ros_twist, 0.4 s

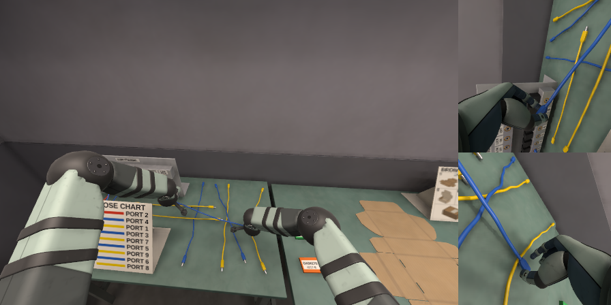R 570 -70 846, 0 -14 -99, 99 -12 2, 15, tips 12 20 104, 12 59 105, 6 37 62, -8 33 56. L 579 335 992, 5 50 -87, -100 9 0, 3, tips 13 -27 105, 14 -48 106, 5 -38 53, -8 -36 47. Base. Camera 144 11 1598, 81 9 -58, 11 -99 0

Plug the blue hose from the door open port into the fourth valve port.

right_twist: {linear: {x: 0.002, y: 0.002, z: -0.021}, angular: {x: 0.01, y: 0.00, z: 0.03}}
right_gripper: {position: 0.015}
right_thumb: {thumb_x: 0.000, thumb_y: 0.000, thumb_z: 0.000}
right_index: {index_x: 0.000, index_y: 0.000, index_z: 0.000}
right_middle: {middle_x: 0.000, middle_y: 0.000, middle_z: 0.000}
right_ring: {ring_x: 0.000, ring_y: 0.000, ring_z: 0.000}
left_twist: {linear: {x: 0.000, y: 0.000, z: 0.000}, angular: {x: 0.00, y: 0.00, z: 0.00}}
left_gripper: {position: 0.000}
left_thumb: {thumb_x: 0.000, thumb_y: 0.000, thumb_z: 0.000}
left_index: {index_x: 0.000, index_y: 0.000, index_z: 0.000}
left_middle: {middle_x: 0.000, middle_y: 0.000, middle_z: 0.000}
left_ring: {ring_x: 0.000, ring_y: 0.000, ring_z: 0.000}
cmd_vel: {linear: {x: 0.000, y: 0.000}, angular: {z: 0.000}}
